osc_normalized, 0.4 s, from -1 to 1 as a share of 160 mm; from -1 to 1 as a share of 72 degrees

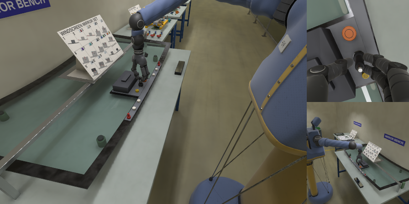R 749 -414 103, -1 1 -100, -89 46 2, 21, tips 0 -23 176, 15 21 178, -15 21 178. Base. Camera 444 540 701, 17 -76 -63, -98 -22 0

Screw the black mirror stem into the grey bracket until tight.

[0.000, 0.019, 0.004, 0.005, -0.004, 0.599, 0.72, 0.000, 0.000, 0.000, 0.000, 0.000, 0.000, 0.000, 0.000, 0.000, 0.000, 0.000, 0.000]
